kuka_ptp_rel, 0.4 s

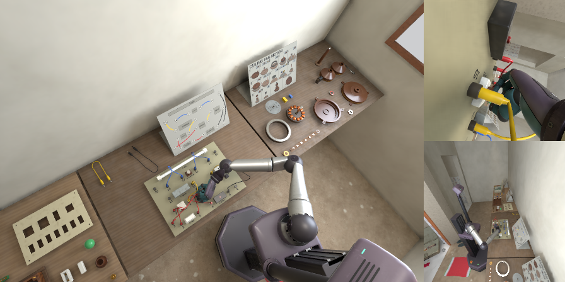R joints 30 112 76 96 -42 48 -158, 371 360 45, 15 88 -45, -98 17 1, 0, tips 16 37 105, 19 56 109, 7 45 63, -10 44 56, -22 42 51. Torso joints 731. Base. Camera 162 458 1323, 35 -21 -91, -32 -94 9

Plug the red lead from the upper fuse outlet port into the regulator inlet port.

PTP_REL {A1 0.43, A2 0.19, A3 -0.28, A4 0.11, A5 -0.10, A6 0.10, A7 -0.30}
